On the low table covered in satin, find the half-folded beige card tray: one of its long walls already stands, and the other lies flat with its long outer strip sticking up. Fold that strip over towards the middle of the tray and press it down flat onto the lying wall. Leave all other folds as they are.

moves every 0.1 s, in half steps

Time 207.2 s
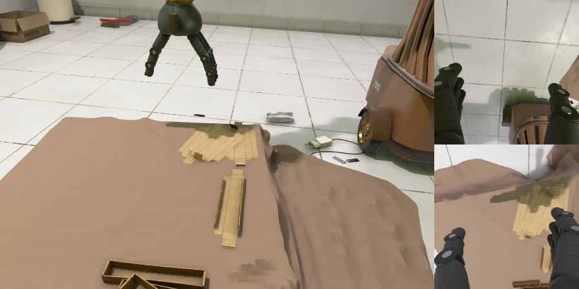C532 R481555416500600500599500485126t500425645i523574647m500574647r477574647e536447461 L716527326500600500401500515126t500576645i523426647m500426647r477426647e728495407

hold
R503500484500500502500
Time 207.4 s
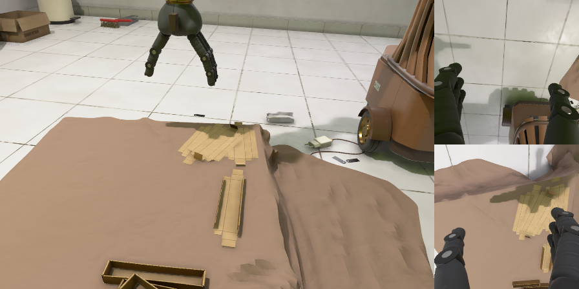C532 R481555416500600500599500485126t500425645i523574647m500574647r477574647e536447461 L716527326500600500401500515126t500576645i523426647m500426647r477426647e728495407

R507500459501500508500
R511500431502500512500
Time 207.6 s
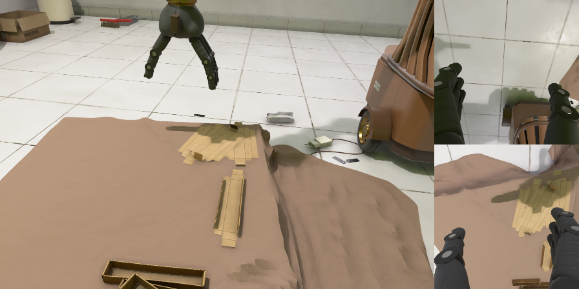C532 R482555411496600500599504485126t500425645i523574647m500574647r477574647e536448460 L716527326500600500401500515126t500576645i523426647m500426647r477426647e728495407

R515500407503500517500
R517502393503500519500
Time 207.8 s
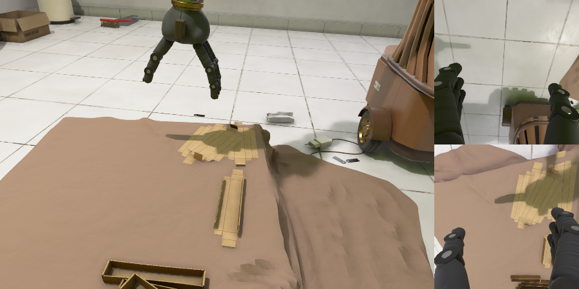C532 R483555403492600501599508485126t500425645i523574647m500574647r477574647e538453456 L716527326500600500401500515126t500576645i523426647m500426647r477426647e728495407

R516502387503500521500
R516500387503500521500
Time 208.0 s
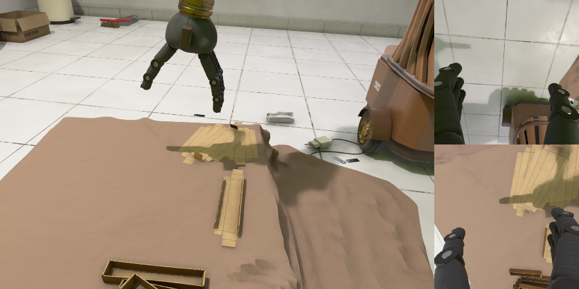C532 R485555390484599502598516486126t500425645i523574647m500574647r477574647e542460450 L716527326500600500401500515126t500576645i523426647m500426647r477426647e728495407

R516502389503498521500
R518504391503498521500
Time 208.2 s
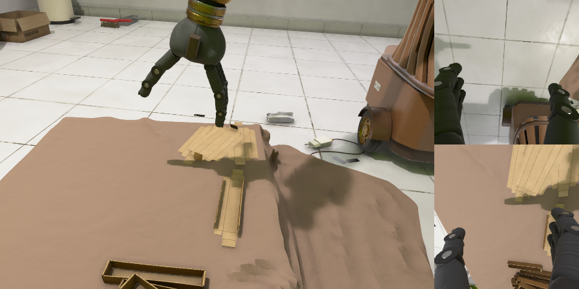C532 R487555375475597503596525487126t500425645i523574647m500574647r477574647e546466441 L716527326500600500401500515126t500576645i523426647m500426647r477426647e728495407

R518504391503500521500
R516502403503500519500
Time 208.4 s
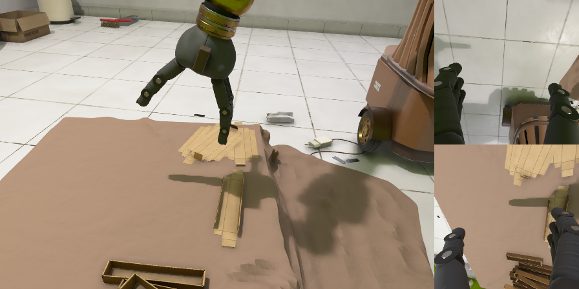C532 R489556363469595504594532487126t500425645i523574647m500574647r477574647e551471431 L716527326500600500401500515126t500576645i523426647m500426647r477426647e728495407

R512500423502500514500
R508500453500500510500
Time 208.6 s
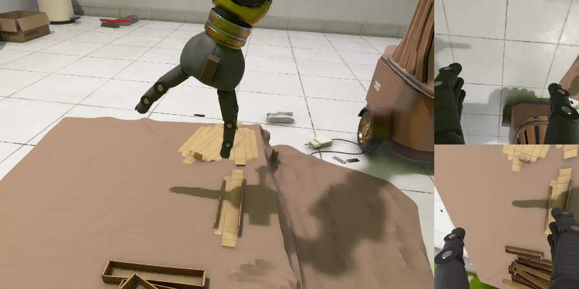C532 R490556356464593505592536487126t500425645i523574647m500574647r477574647e555473422 L716527326500600500401500515126t500576645i523426647m500426647r477426647e728495407

hold
R500500498
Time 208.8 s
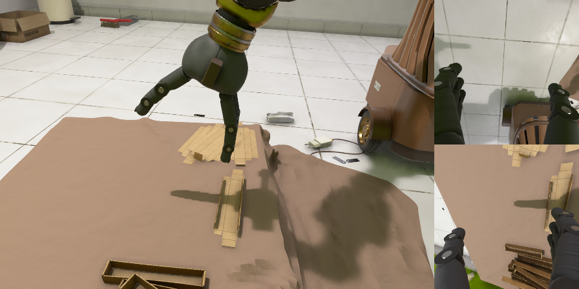C532 R490556355463593505592537487126t500425645i523574647m500574647r477574647e557474419 L716527326500600500401500515126t500576645i523426647m500426647r477426647e728495407

hold
hold
R500506502 L500504500
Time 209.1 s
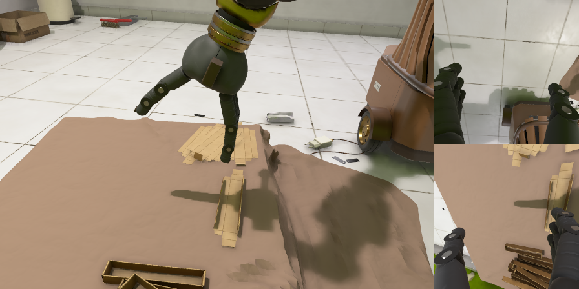C532 R490556355463593505592537487126t500425645i523574647m500574647r477574647e557474419 L716527326500600500401500515126t500576645i523426647m500426647r477426647e728495407

R500520502e500518498 L500518500e500518500
R500536500e500536498 L500536500e500536500
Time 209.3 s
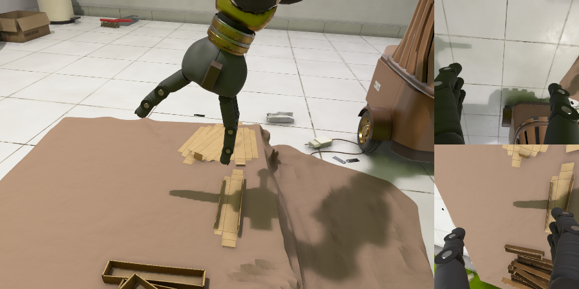C532 R490558355463593505592537487126t500425645i523574647m500574647r477574647e557475419 L716528326500600500401500515126t500576645i523426647m500426647r477426647e728496407

R502546498e500544498 L500546502e500544500
R500544498e501542496 L500544500e500542502
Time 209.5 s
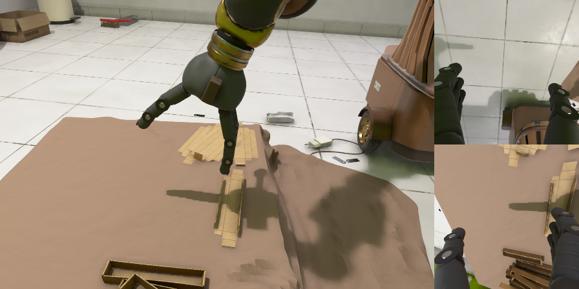C532 R490562355463593505592537487126t500425645i523574647m500574647r477574647e557480419 L716532326500600500401500515126t500576645i523426647m500426647r477426647e728501407

R500536500e500540500 L500536500e500540500
R500522500e497532506 L500522500e501534496
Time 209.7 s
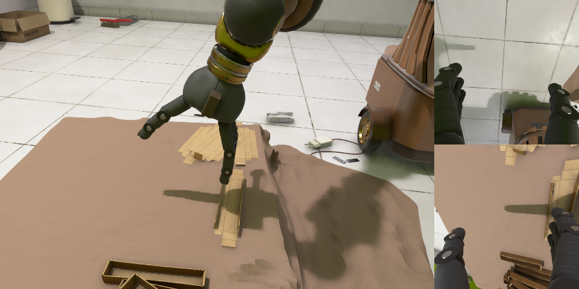C532 R490567355463593505592537487126t500425645i523574647m500574647r477574647e557484419 L716538326500600500401500515126t500576645i523426647m500426647r477426647e728506407

hold
hold
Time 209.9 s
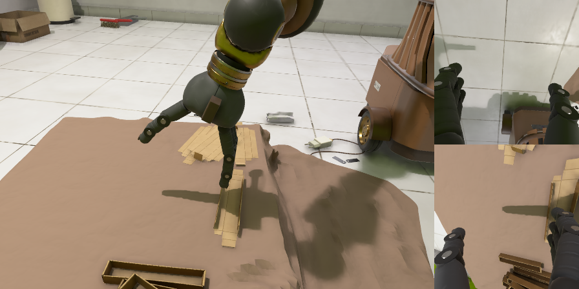C532 R490568355463593505592537487126t500425645i523574647m500574647r477574647e557486419 L716539326500600500401500515126t500576645i523426647m500426647r477426647e728508406

hold
hold
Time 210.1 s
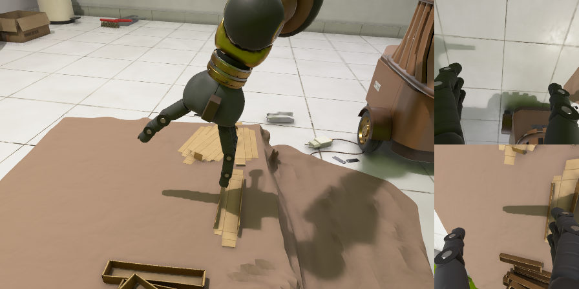C532 R490568355463593505592537487126t500425645i523574647m500574647r477574647e557486419 L716539326500600500401500515126t500576645i523426647m500426647r477426647e728508406

hold
R490520496
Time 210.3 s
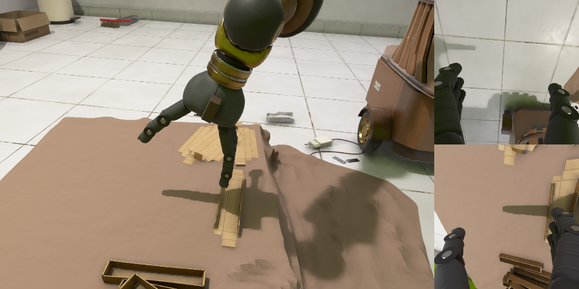C532 R490568355463593505592537487126t500425645i523574647m500574647r477574647e557486419 L716539326500600500401500515126t500576645i523426647m500426647r477426647e728508406

R483540493
R489538494
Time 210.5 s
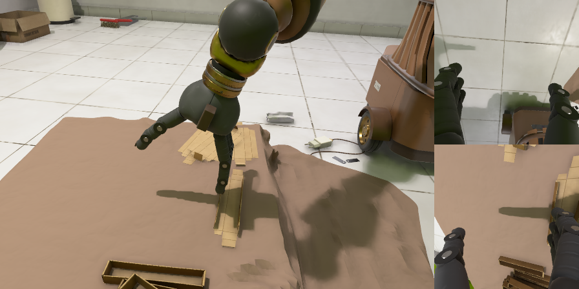C532 R488571355463593505592537487126t500425645i523574647m500574647r477574647e558485414 L716539326500600500401500515126t500576645i523426647m500426647r477426647e728508406

R496524499
R502514500
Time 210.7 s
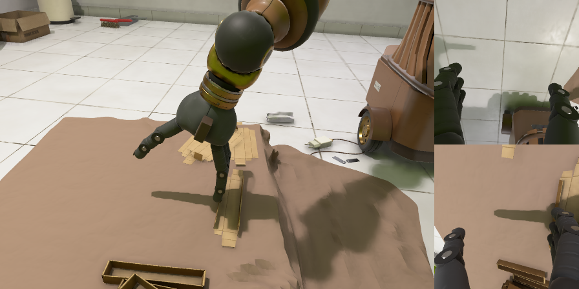C532 R488576354463593505592537487126t500425645i523574647m500574647r477574647e559484410 L716539326500600500401500514126t500576645i523426647m500426647r477426647e728508407

R502508500
R499508504
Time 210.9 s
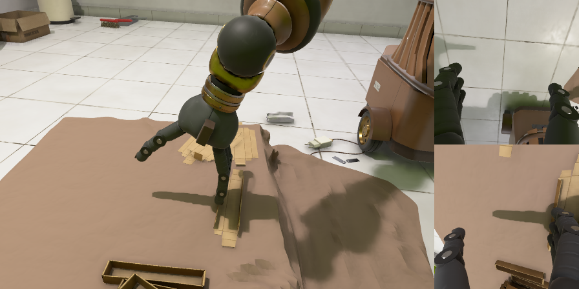C532 R488577353463593505592537487126t500425645i523574647m500574647r477574647e559484409 L716539327500600500401500514126t500576645i523426647m500426647r477426647e728508407

R499506504 L498500498
R502502500
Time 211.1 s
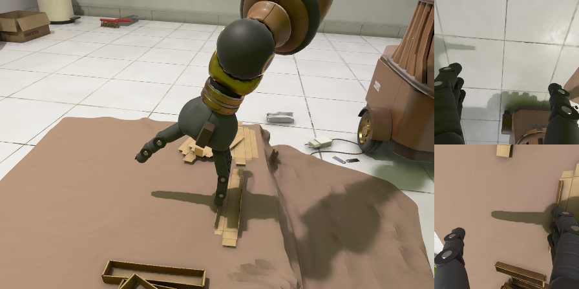C532 R488578354463593505592537487126t500425645i523574647m500574647r477574647e559484409 L716539326500600500401500515126t500576645i523426647m500426647r477426647e728508407

R506502501
R508504499 L500498500
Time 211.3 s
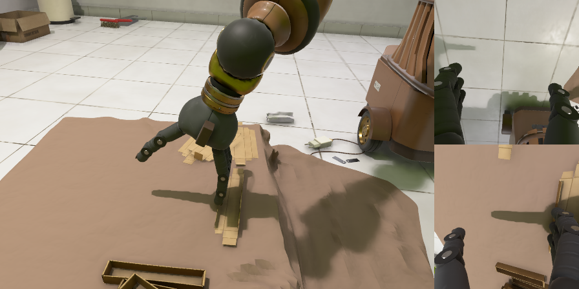C532 R488578355463593505592537486126t500425645i523574647m500574647r477574647e559484410 L716539326500600500401500515126t500576645i523426647m500426647r477426647e728508407

R509504495 L502500498
R509506495 L502500500
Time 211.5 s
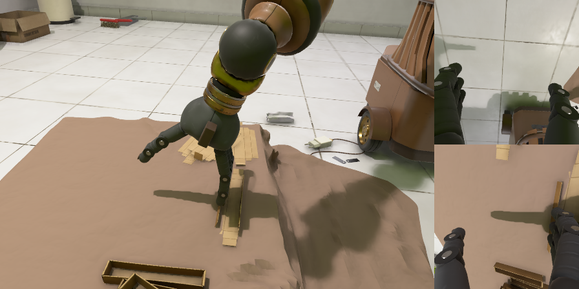C532 R489578354463593505592537487126t500425645i523574647m500574647r477574647e560485410 L716539326500600500401500515126t500576645i523426647m500426647r477426647e728508407

R509508497
R506508499
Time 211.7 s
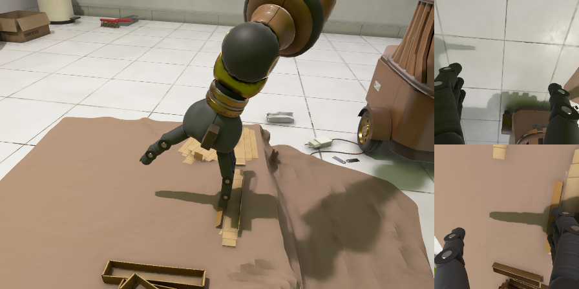C532 R490579354463593505592537487126t500425645i523574647m500574647r477574647e560485409 L716539326500600500401500515126t500576645i523426647m500426647r477426647e728508407

R504508501
R502506500
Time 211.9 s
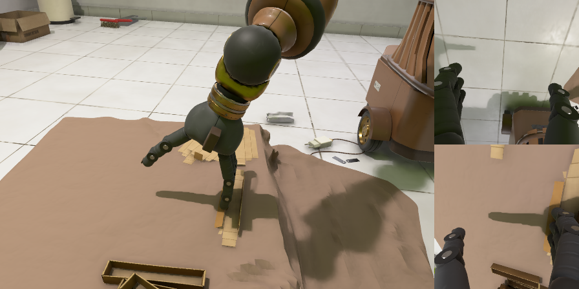C532 R491580354463593505592537487126t500425645i523574647m500574647r477574647e561485409 L716539326500600500401500515126t500576645i523426647m500426647r477426647e728508407

R500504500
R498502500
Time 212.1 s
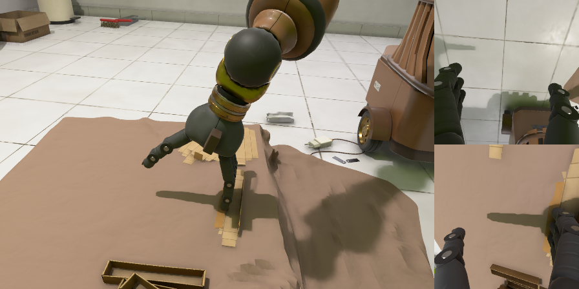C532 R491580354463593505592537487126t500425645i523574647m500574647r477574647e561485408 L716539326500600500401500515126t500576645i523426647m500426647r477426647e728508407

R500502500 L502500500
hold
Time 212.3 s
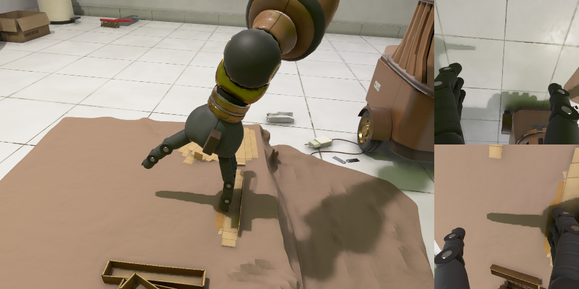C532 R491581354463593505592537487126t500425645i523574647m500574647r477574647e561485408 L716539326500600500401500515126t500576645i523426647m500426647r477426647e728508407

R500500500
hold
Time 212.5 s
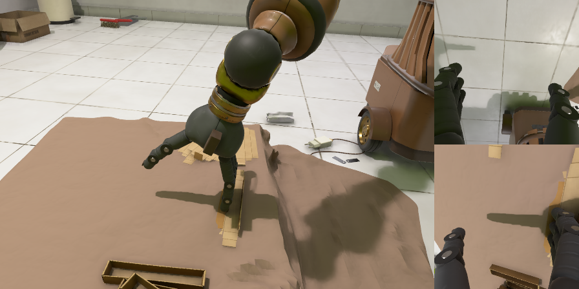C532 R491581354463593505592537487126t500425645i523574647m500574647r477574647e561485408 L716539326500600500401500515126t500576645i523426647m500426647r477426647e728508407

hold
hold
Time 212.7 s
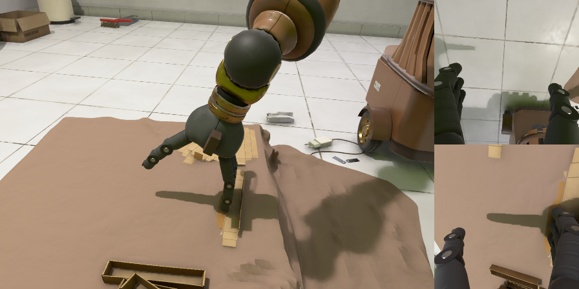C532 R491581354463593505592537487126t500425645i523574647m500574647r477574647e561485408 L716539326500600500401500515126t500576645i523426647m500426647r477426647e728508407

R498486500
R498466500
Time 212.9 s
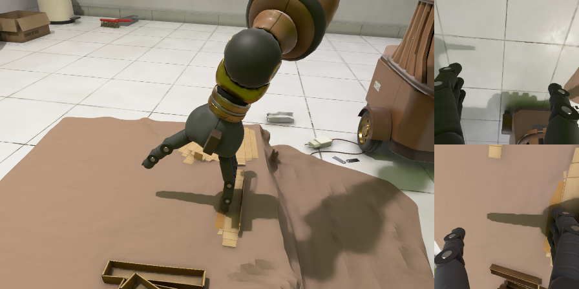C532 R491581354463593505592537487126t500425645i523574647m500574647r477574647e561485409 L716539326500600500401500515126t500576645i523426647m500426647r477426647e728508407

R500438500
R502414500 L500498500
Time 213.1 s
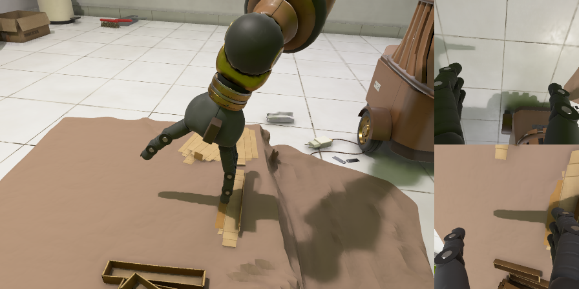C532 R491574353463593505592537487126t500425645i523574647m500574647r477574647e559486414 L716539326500600500401500515126t500576645i523426647m500426647r477426647e728508407

R500402500
R500406500
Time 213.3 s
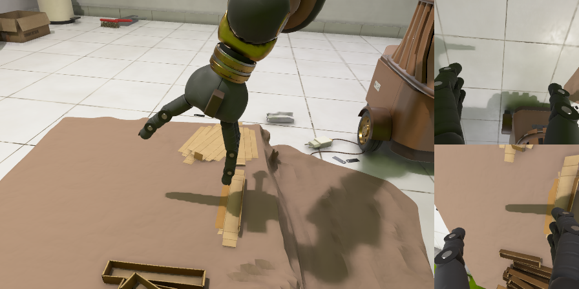C532 R491563353463593505592538487126t500425645i523574647m500574647r477574647e556486421 L716539326500600500401500515126t500576645i523426647m500426647r477426647e728508407

R500424500
R500448500
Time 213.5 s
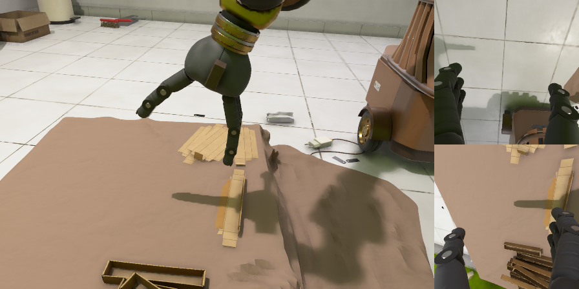C532 R491554353463593505592538487126t500425645i523574647m500574647r477574647e553484425 L716539326500600500401500515126t500576645i523426647m500426647r477426647e728508407

R498472500
hold
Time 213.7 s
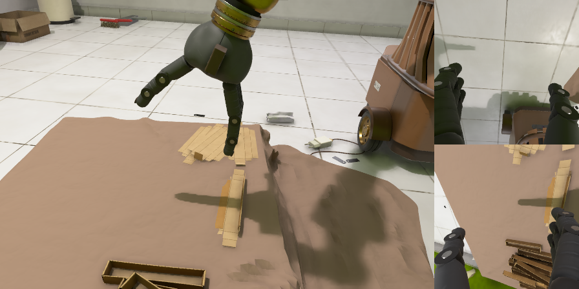C532 R491551353463593505592538487126t500425645i523574647m500574647r477574647e551483426 L716539326500600500401500515126t500576645i523426647m500426647r477426647e728508407

hold
hold
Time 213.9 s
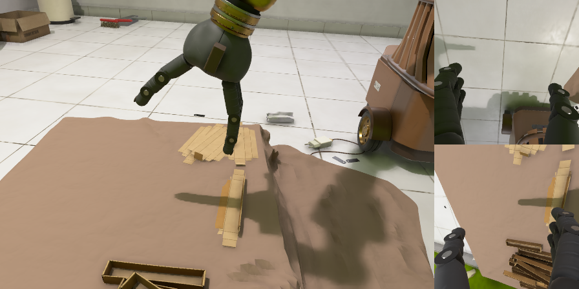C532 R490551353463593505592537487126t500425645i523574647m500574647r477574647e551483426 L716539326500600500401500515126t500576645i523426647m500426647r477426647e728508407

hold
hold
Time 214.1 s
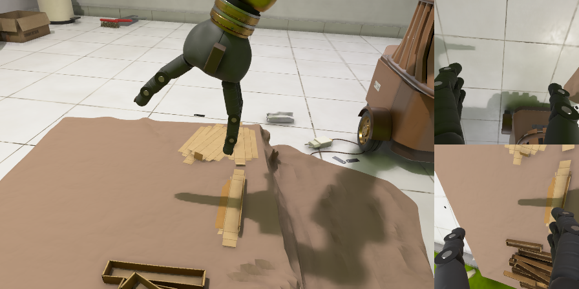C532 R490551353463593505592537487126t500425645i523574647m500574647r477574647e551483426 L716539326500600500401500515126t500576645i523426647m500426647r477426647e728508407

hold
L500500500
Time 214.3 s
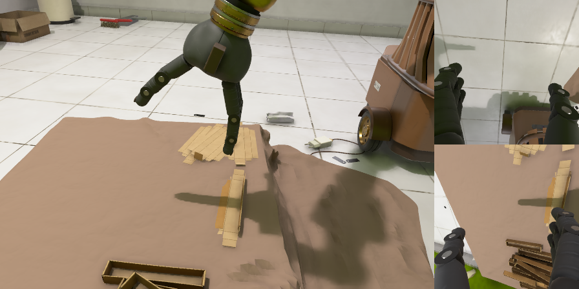C532 R490551353463593505592537487126t500425645i523574647m500574647r477574647e551483425 L716539326500600500401500515126t500576645i523426647m500426647r477426647e728508407

hold
hold
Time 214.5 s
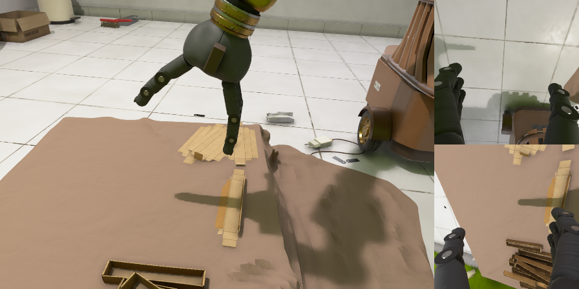C532 R490551353463593505592537487126t500425645i523574647m500574647r477574647e551483426 L716539326500600500401500515126t500576645i523426647m500426647r477426647e728508407

hold
hold
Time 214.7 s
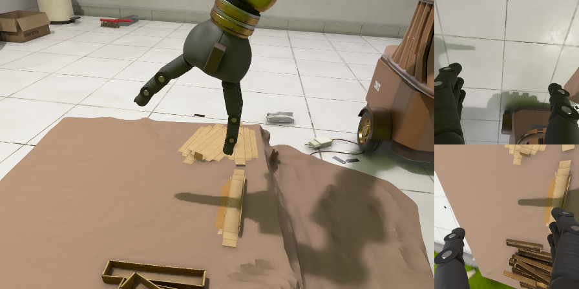C532 R490551353463593505592537487126t500425645i523574647m500574647r477574647e551483426 L716539326500600500401500515126t500576645i523426647m500426647r477426647e728508407

hold
hold
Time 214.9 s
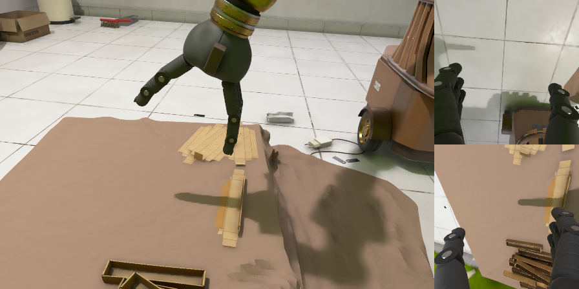C532 R490551353463593505592537487126t500425645i523574647m500574647r477574647e551483426 L716539326500600500401500515126t500576645i523426647m500426647r477426647e728508407

done
